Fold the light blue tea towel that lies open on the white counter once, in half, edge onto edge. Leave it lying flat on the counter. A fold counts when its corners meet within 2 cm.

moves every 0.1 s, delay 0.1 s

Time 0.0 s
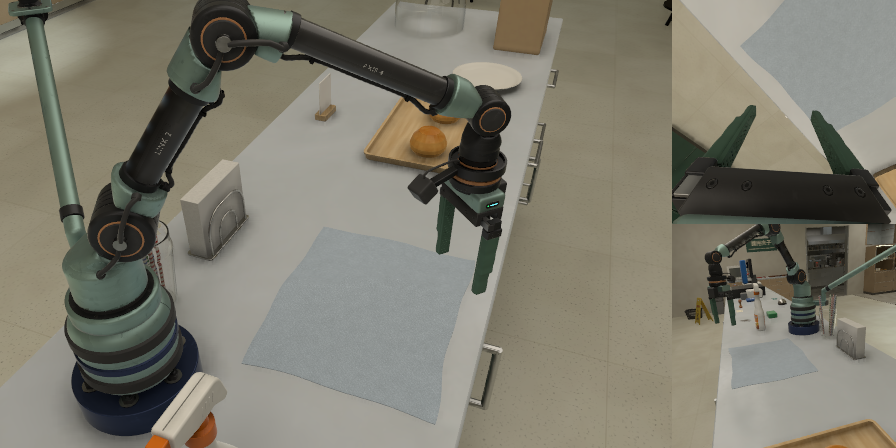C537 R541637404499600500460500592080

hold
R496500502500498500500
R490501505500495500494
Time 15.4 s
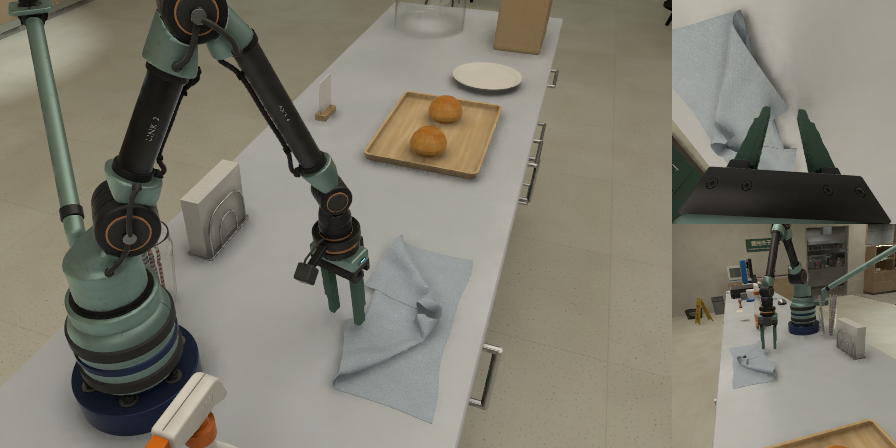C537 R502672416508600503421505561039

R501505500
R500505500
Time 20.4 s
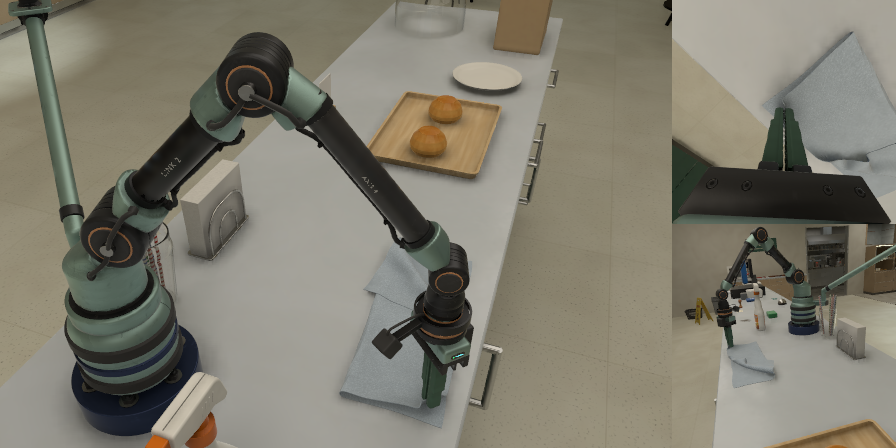C537 R531673376500600500461500592002

R498501505
R498502505500500500522
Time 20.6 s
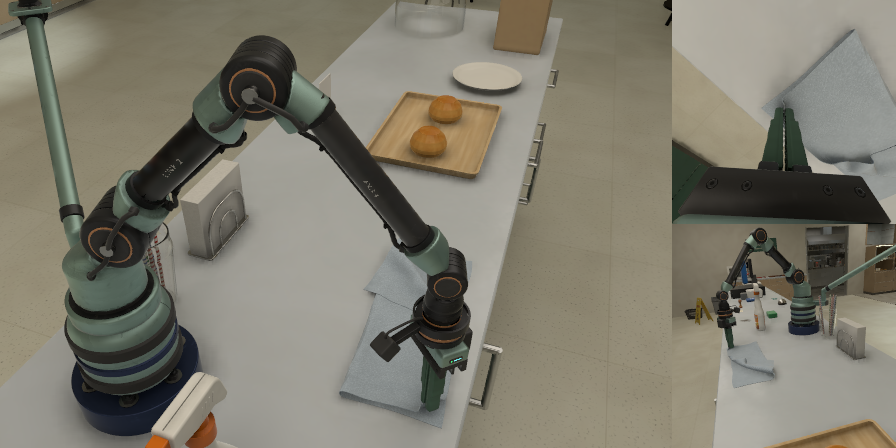C537 R530674377500600500463500593003

R498502504
R498502503
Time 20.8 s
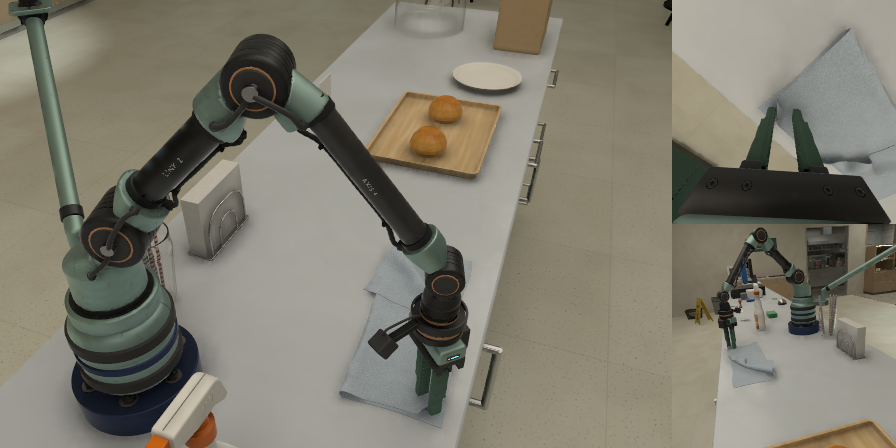C537 R530675378500600500463500593024

R500502502
R501502500
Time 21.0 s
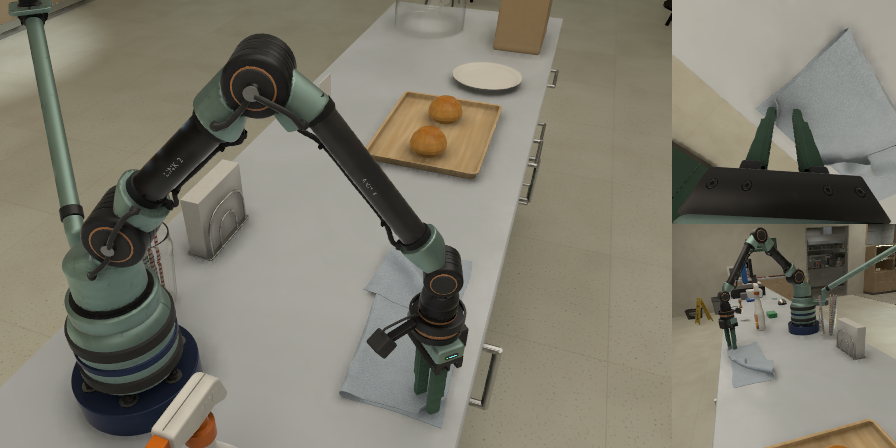C537 R530675378500600500463500593024

R502501494
R504500488
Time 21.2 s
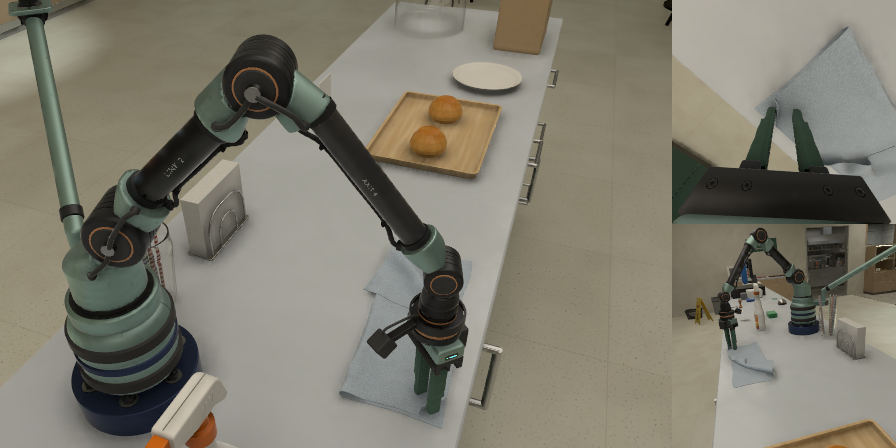C537 R530675378500600500462500593024

R506500484
R508500481
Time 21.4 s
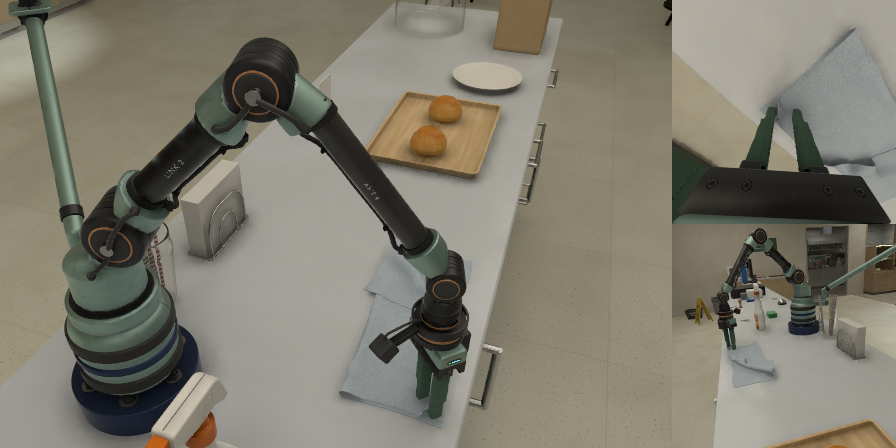C537 R531675376500600500463500593024

R508500482
R507500484
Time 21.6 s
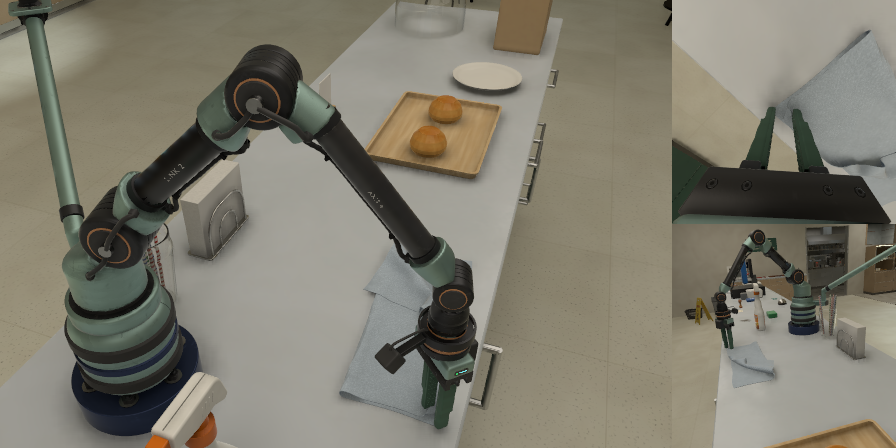C537 R533675371500600500462500593024

R504502489
R502504494
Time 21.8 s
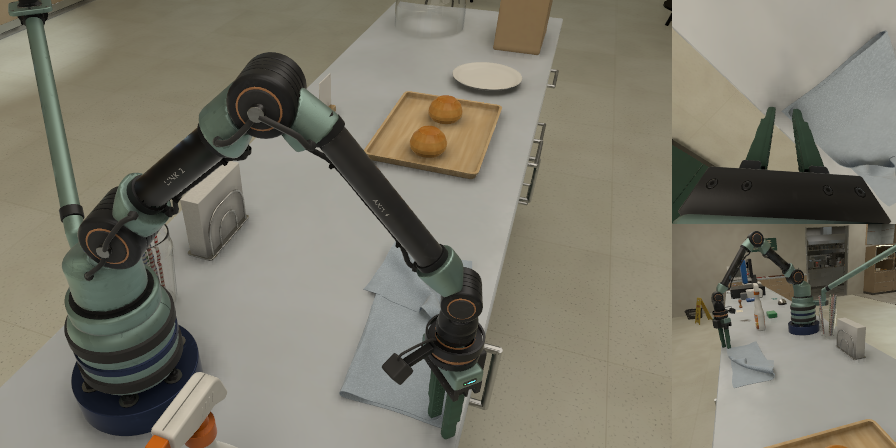C537 R534675368500600500462500593024

R501503498
R500502499
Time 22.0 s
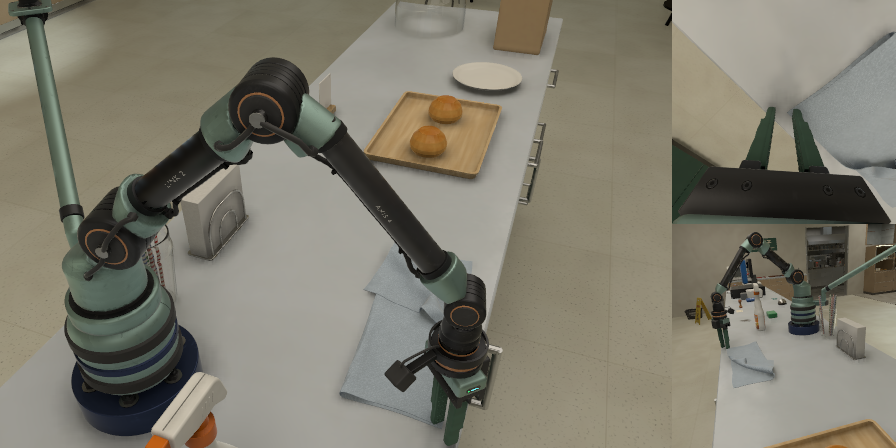C537 R534676367500600500462500593024

hold
hold
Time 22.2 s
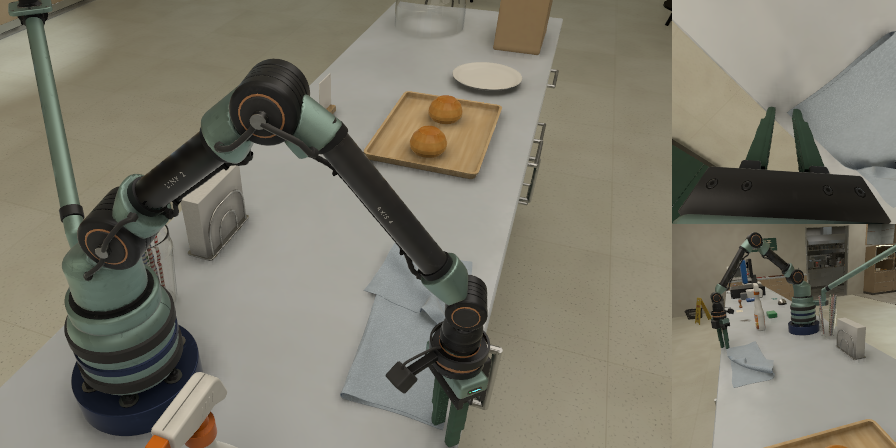C537 R535676366500600500462500593024

R499498501
R499492503500499500500
R497486508500497500500
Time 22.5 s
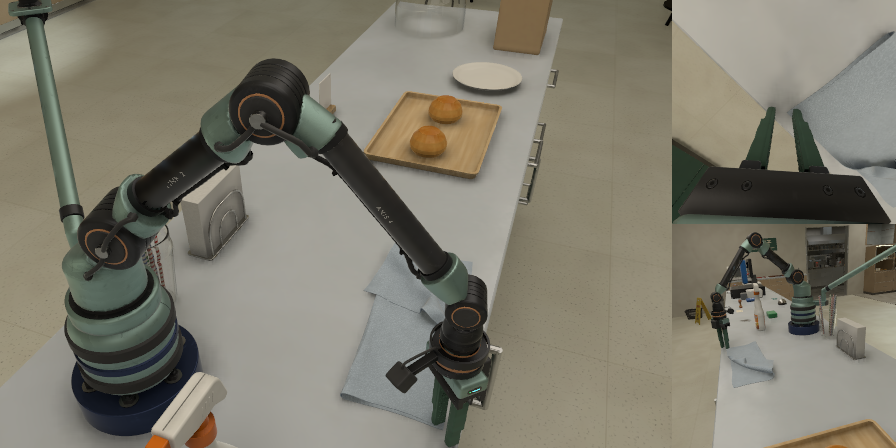C537 R534676367500600500462500593024

R495481514500494500503
R492480524500489500500
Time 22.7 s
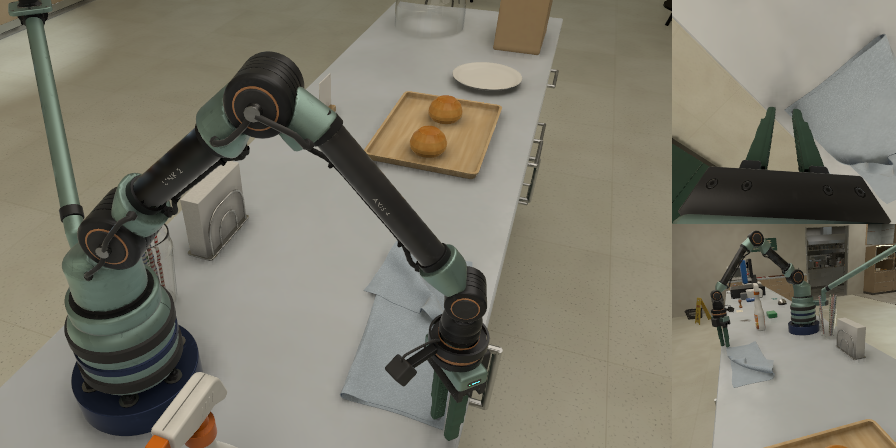C537 R534673368500600500461500592024

R489481532500484500500
R488485537500482500500
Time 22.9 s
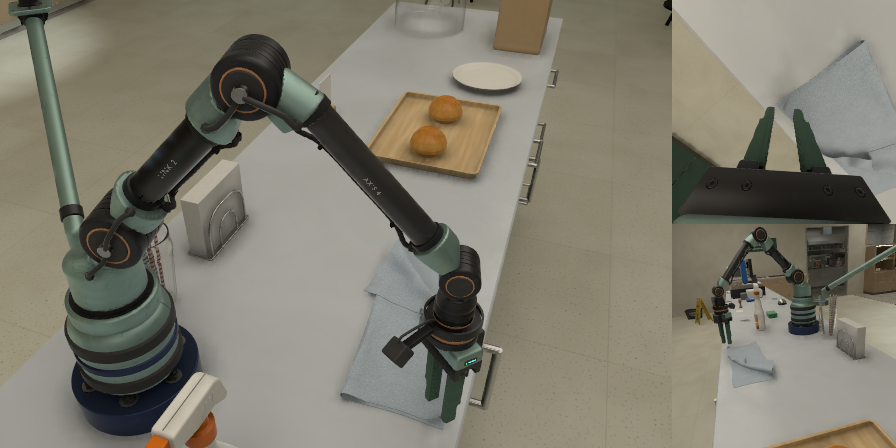C537 R532668373500600500453500588027

R487488539500482500505
R487492540500482500500
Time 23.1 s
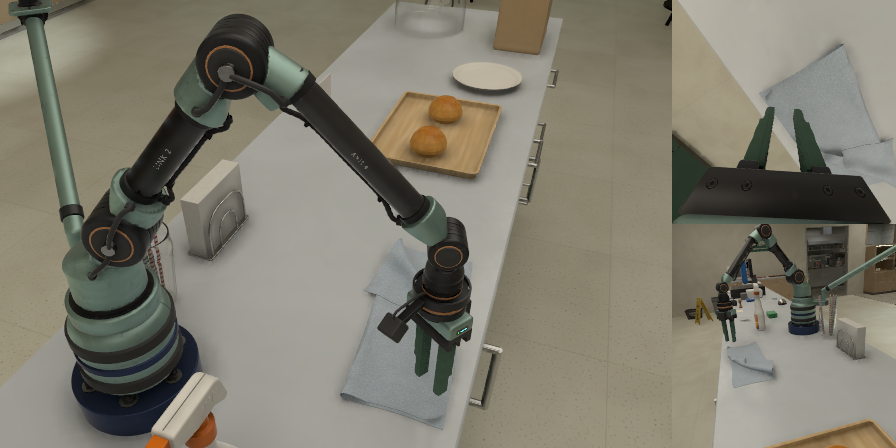C537 R530665381501600500442500581027

R487494540500482500503
R487496540500483500500
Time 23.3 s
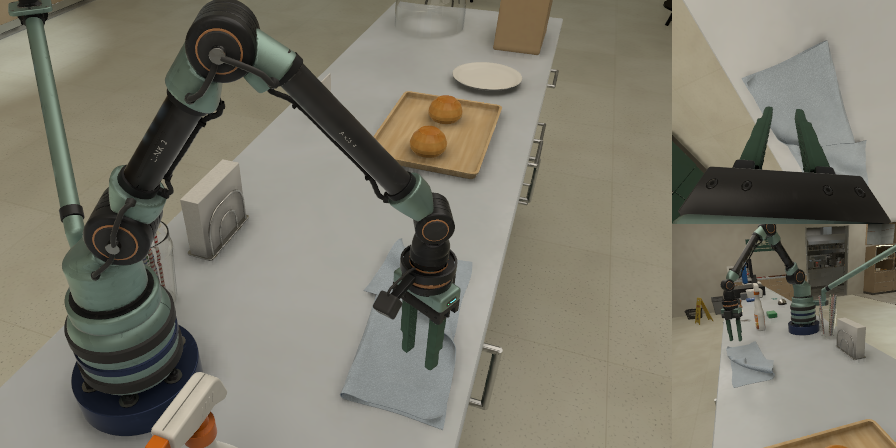C537 R526662392501600500429501570035

R486497541500482500503
R486499541500482499500
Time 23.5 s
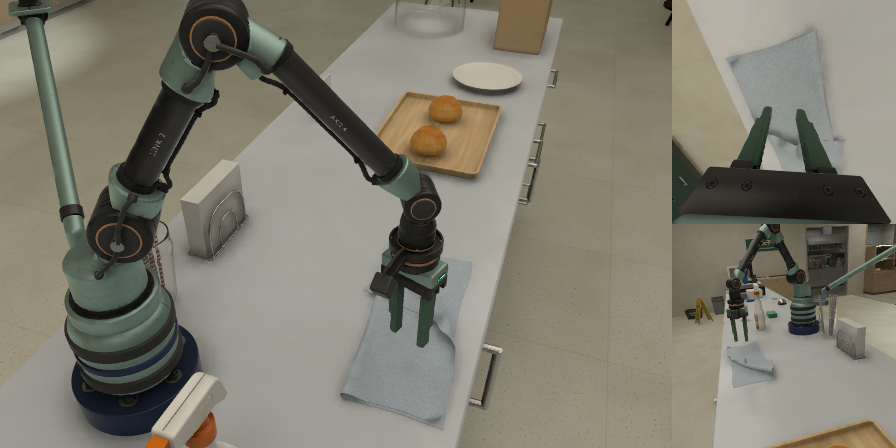C537 R524662399501600500422501563035

R487501541500482499500
R486504541500482499500
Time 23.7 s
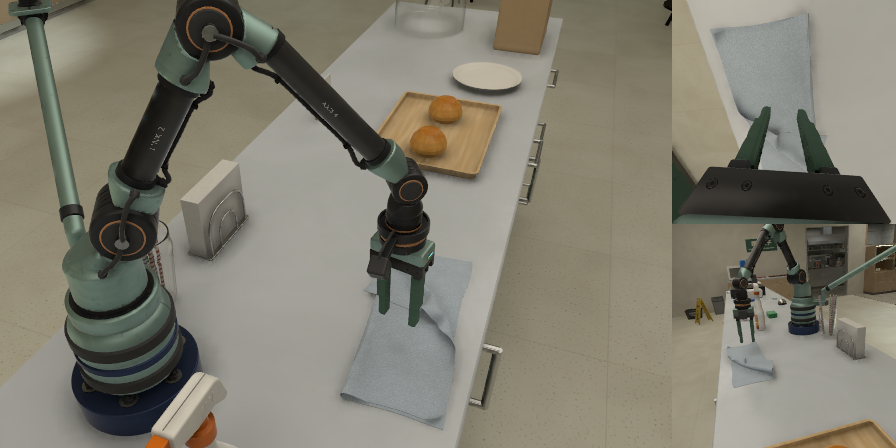C537 R521661408502600500414501551038

R487506541500482499500
R487508539500483499500
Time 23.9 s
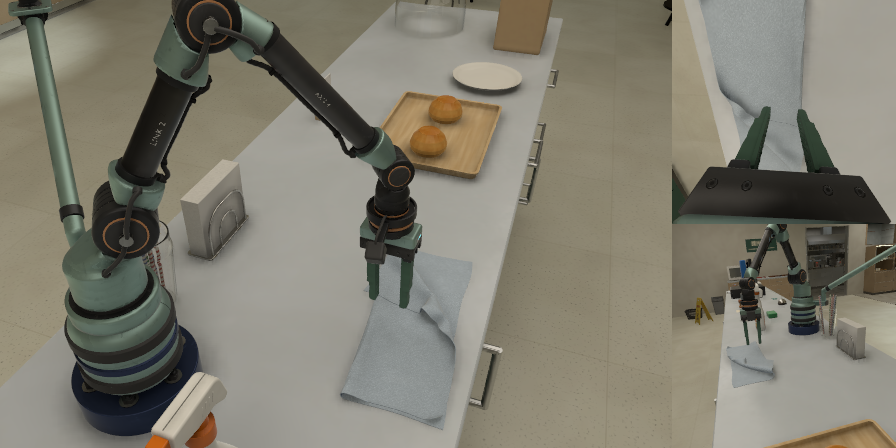C537 R518662417502600501408502538038

R487511537500483499503
R490514530500484498500
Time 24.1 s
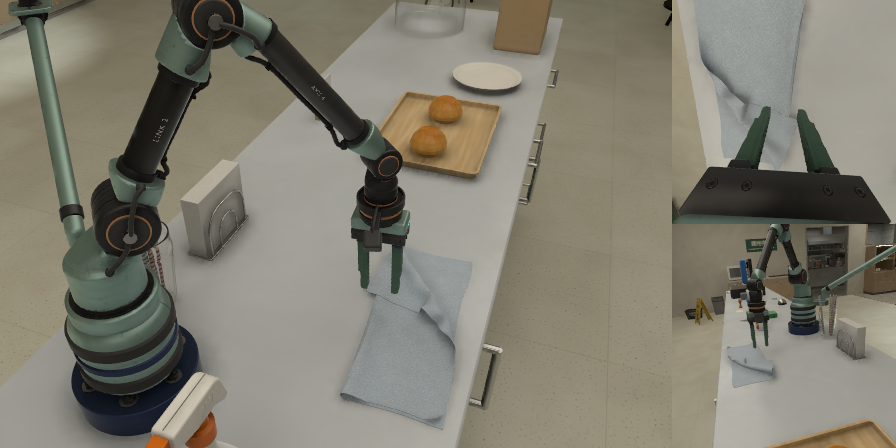C537 R515664425503600501403502526038

R493516523501486498500
R496514514501491498500
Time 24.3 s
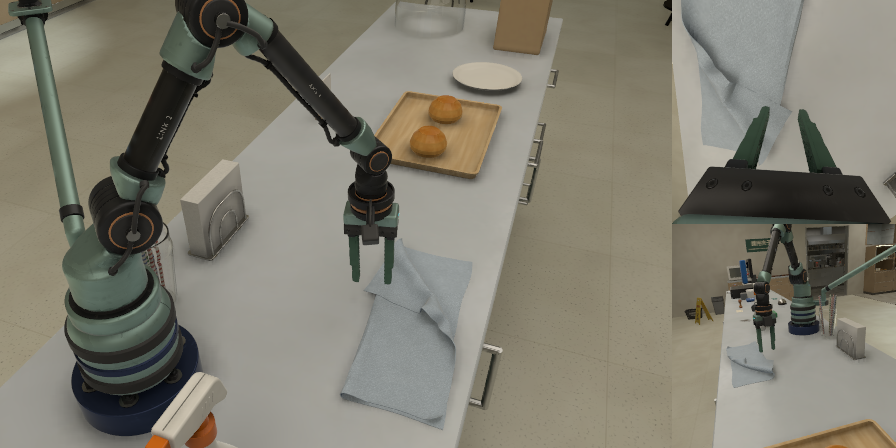C537 R512668433504600502401504511041

R498510506501496498500
R499506502
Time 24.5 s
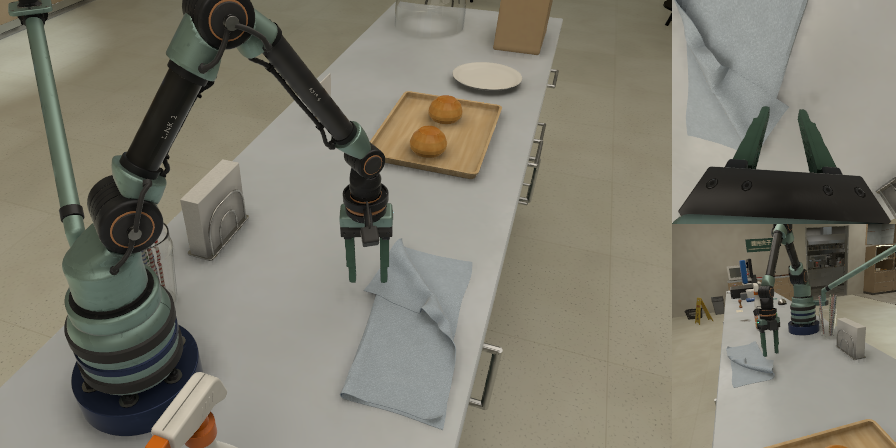C537 R512671436505600503400505505041

R499502500500500500500
R500500500
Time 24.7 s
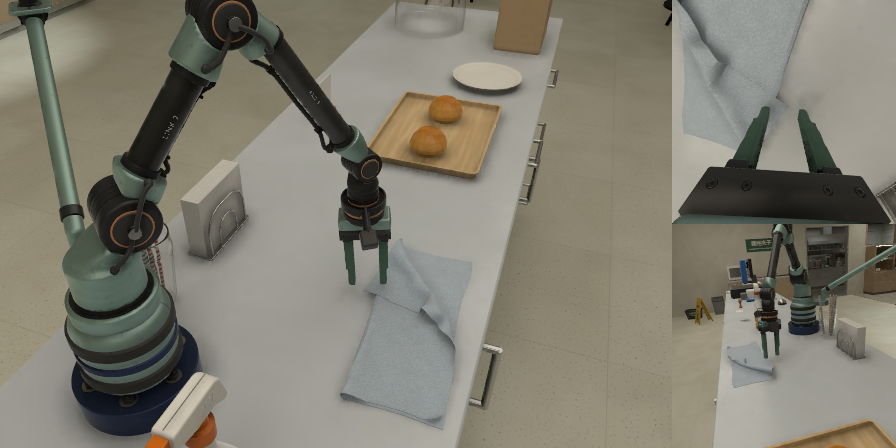C537 R512672436506600503400506504041

hold
hold
